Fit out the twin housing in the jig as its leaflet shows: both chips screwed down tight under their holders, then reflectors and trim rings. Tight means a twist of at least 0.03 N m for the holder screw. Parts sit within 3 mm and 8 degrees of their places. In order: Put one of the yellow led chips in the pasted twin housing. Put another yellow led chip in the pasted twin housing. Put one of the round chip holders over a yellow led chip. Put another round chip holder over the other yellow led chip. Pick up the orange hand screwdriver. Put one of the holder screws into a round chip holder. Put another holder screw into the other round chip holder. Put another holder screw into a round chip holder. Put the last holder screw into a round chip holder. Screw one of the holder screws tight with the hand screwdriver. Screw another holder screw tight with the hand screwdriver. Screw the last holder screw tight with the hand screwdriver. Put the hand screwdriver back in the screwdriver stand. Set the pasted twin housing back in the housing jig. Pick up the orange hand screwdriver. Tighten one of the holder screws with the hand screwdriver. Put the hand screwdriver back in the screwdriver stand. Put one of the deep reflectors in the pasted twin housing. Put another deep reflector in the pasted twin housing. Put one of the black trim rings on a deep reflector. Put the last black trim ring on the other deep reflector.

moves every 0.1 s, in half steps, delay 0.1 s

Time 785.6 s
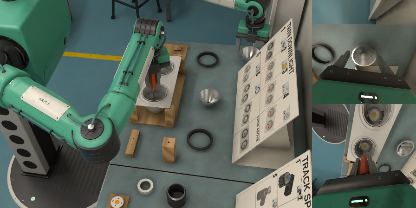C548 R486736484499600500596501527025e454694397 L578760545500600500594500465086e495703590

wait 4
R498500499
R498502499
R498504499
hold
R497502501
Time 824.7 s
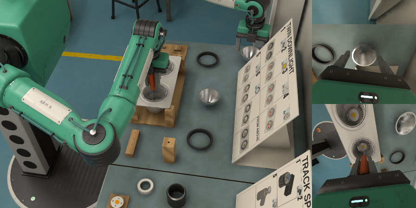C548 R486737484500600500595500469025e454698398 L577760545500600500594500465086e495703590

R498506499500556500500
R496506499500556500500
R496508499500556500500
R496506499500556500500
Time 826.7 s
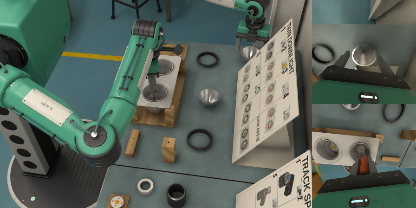C548 R486737484501600500505500400025e454701398 L578760545500600500594500465086e495703590

R496506499500556500500
R500506500499554502500
R500506500499554502500
R497506501498556499500
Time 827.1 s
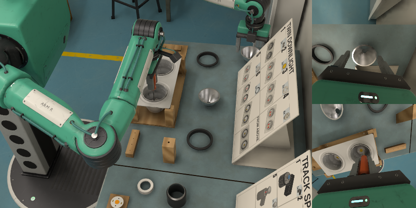C548 R486737484500600500466500406025e454702398 L578760545500600500594500465086e495703590

R497508501498556499500
R498508499500556500500
R498506499500556500500
R496506499500556500500
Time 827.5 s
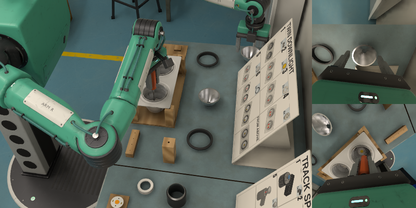C548 R486737484500600500432500427025e455703399 L578760545500600500594500465086e495703590

R496506499500556500500
R496502499500542500500
R496496499500516500500
R496496499500498500500
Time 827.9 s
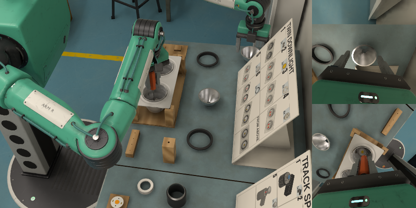C548 R485737484500600500412500453025e455704399 L578760545500600500594500465086e495703590

R497496501500492500500
R497496501500492500500
R497494501
R498492499
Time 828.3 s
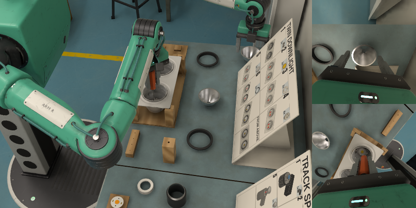C548 R485736484500600500414500448025e455704399 L578760545500600500594500465086e495703590

hold
R497494501
R497496501
hold
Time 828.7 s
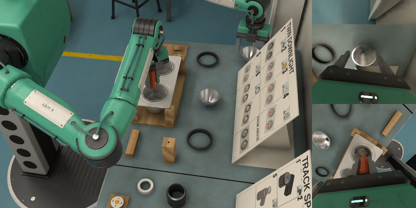C548 R485735484500600500414500448025e455703399 L578760545500600500594500465086e495703590

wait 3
Re501490498
hold
R498498499500480500500e500466494
R498498499500446500500e499446491
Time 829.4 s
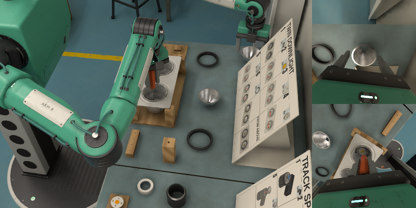C548 R485735484500600500414500448025e455702399 L578760545500600500594500465086e495703590

R497496501500424500500 Le501496487
R497496501500414500500
R497498501500412500500
R498502499500412500500
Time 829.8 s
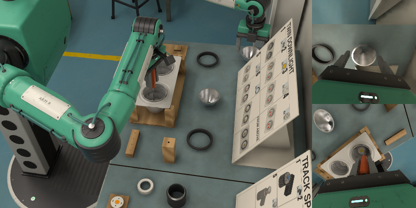C548 R485735484500600500449500414025e455693398 L578760545500600500594500465086e495703590

R498498499500414500500
R498498499500412500500
R498498499500412500500
R498498499500414500500e500498500
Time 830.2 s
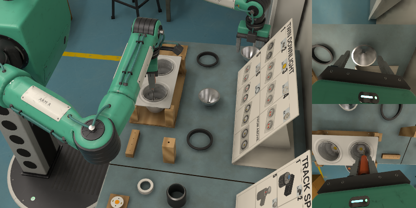C548 R485735484500600500511500401025e454695397 L578760545500600500594500465086e495703590

R498498499500414500500
R497498501500412500500
R497498501500414500500
R497498503498414499500
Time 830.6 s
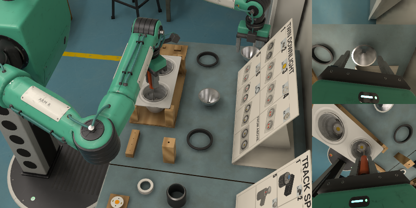C548 R485735484500600500568500427025e454695397 L578760545500600500594500465086e495703590

R498498499500414500500e500496500
R498498499500412500500
R498498499500412500500
R497500501500412500500
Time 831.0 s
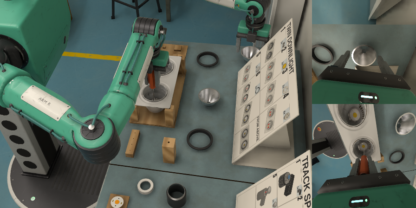C548 R485735484500600500598500482025e454694397 L578760545500600500594500465086e495703590

R499498502500412500500
R496498499501414498500
R496498499501434498500e499498497
R498498499500466500500 Le501502487
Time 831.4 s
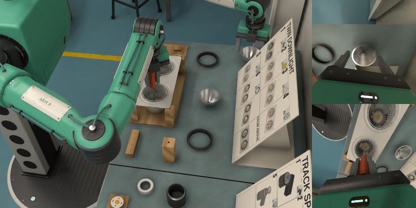C548 R485735484500600500590500544025e455695397 L578760545500600500594500465086e495703590

Re501498503
hold
hold
hold
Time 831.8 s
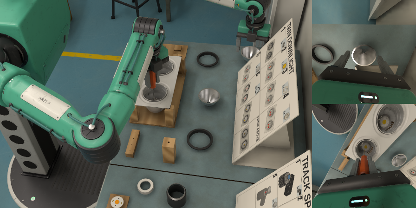C548 R485735484500600500582500557025e454694397 L578760545500600500594500465086e495702590

hold
hold
hold
R497498501
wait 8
R500498500
hold
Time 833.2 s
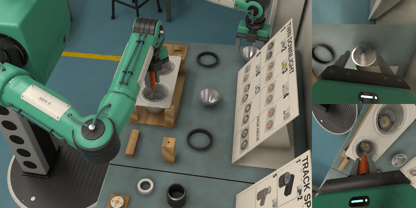C548 R485735484500600500582500557025e454694398 L578760545500600500594500465086e495702590

hold
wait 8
R498502499
R498504499
R498504499
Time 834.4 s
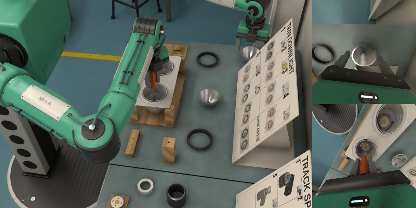C548 R486736484500600500582500557025e455694398 L578760545500600500594500465086e495702590

R497502501
R497502501
R497502501
R498504499
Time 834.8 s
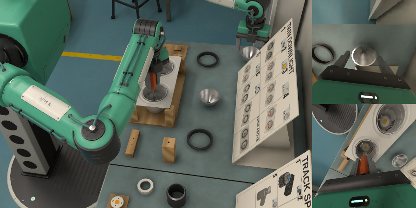C548 R485737484500600500582500557025e454695398 L578760545500600500594500465086e495702590

R498504499
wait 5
R498506499
hold
R498506499500512500500
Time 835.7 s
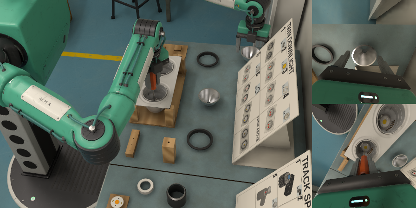C548 R485737484500600500582500557025e454695397 L578760545500600500594500465086e495702590

R498506499500532500500
R498506499500548500500
R498506499500554500500
R498506499500548500500
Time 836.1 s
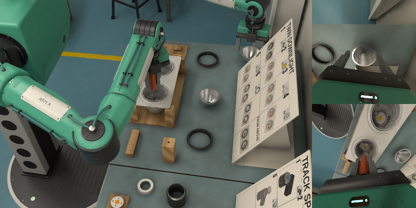C548 R485737484500600500592500540025e454695398 L578760545500600500594500465086e495702590

R498506499500534500500
R498506499500522500500
R498508499500520500500
R498508499500520500500
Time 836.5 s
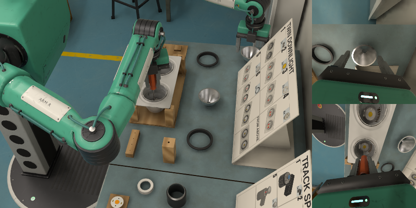C548 R485737484500600500599500515025e454696397 L578760545500600500594500465086e495702590

R498506499500518500500
R498506499500518500500
R498508499500520500500
R498508499500520500500
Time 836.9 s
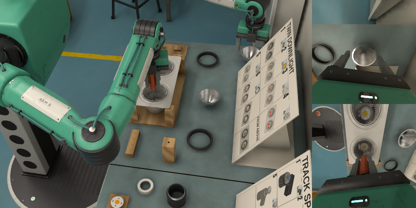C548 R486737484500600501600500501025e454696397 L578760545500600500594500465086e495702590

R498508499500518500500
R498506499500518500500
R498506499500520500500
R498508499500520500500
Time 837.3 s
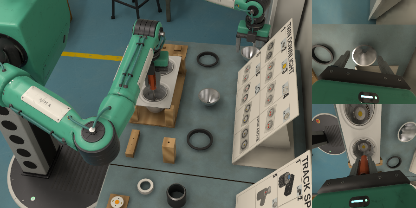C548 R486737484500600501599500488025e454696397 L578760545500600500594500465086e495702590

R497508501498518499500
R497508501498518499500
R498506499500518500500
R499506497502518501500
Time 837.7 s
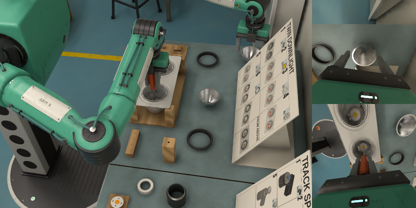C548 R485737484500600500597500474025e455696398 L577760545500600500594500465086e495702590

R498508499500520500500
R496508499500520500500
R496506499500518500500
R496506499500518500500
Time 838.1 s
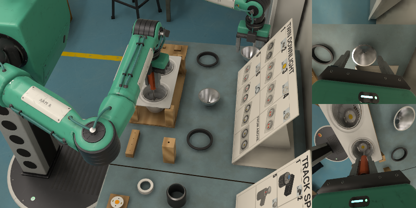C548 R486737484500600500592500461025e454697398 L577760545500600500594500465086e495702590

R496508499500518500500
R498508499499518502500
R498506499499518502500
R497506501497528501500
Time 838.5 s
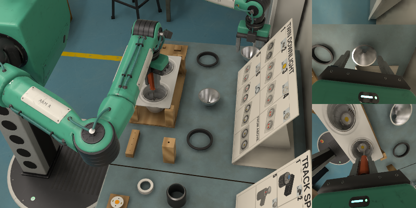C548 R485737484501600501587500450025e454697397 L577760545500600500594500465086e495702590

R496506500498542499500
R496508499500552500500
R498506499500554500500
R498506499500556500500
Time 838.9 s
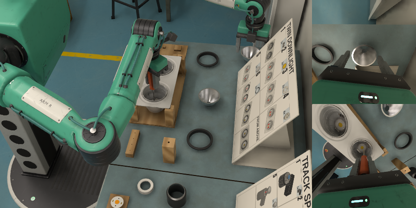C548 R485737484501600500570499428025e454698398 L578760545500600500594500465086e495702590

R498506499500556500500
R498508499500554500500
R498508499500554500500
R498506499500556500500
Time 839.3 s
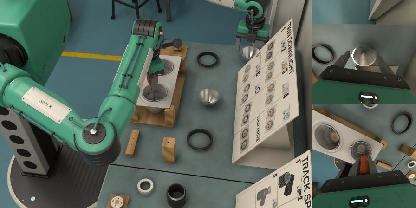C548 R486737484501600500537500407025e454698398 L578760545500600500594500465086e495702590

R496506499500556500500
R496508499500556500500
R496508499500556500500
R500508500499554502500
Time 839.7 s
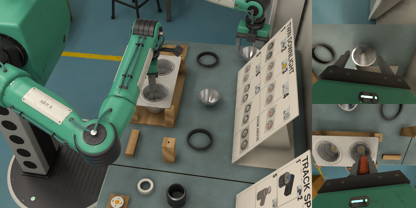C548 R485737484501600500497500400025e454699398 L578760545500600500594500465086e495702590

R500506500499556502500
R498506499500556500500
R496508499501556498500
R498508499500548500500
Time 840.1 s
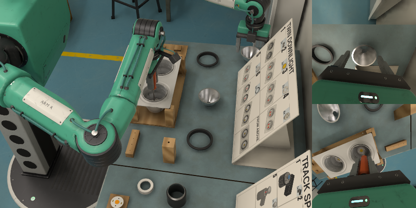C548 R486737484500600500459500409025e455700399 L578760545500600500594500465086e495702590

R496506499500532500500
R496506499500522500500
R496506499500520500500
R497508501497520501500
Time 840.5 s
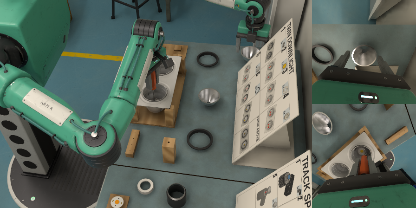C548 R486737484501600500436501423025e454701398 L578760545500600500594500465086e495702590

R497508501497518501500
R496506499500518500500
R496506499500518500500
R496508499500518500500
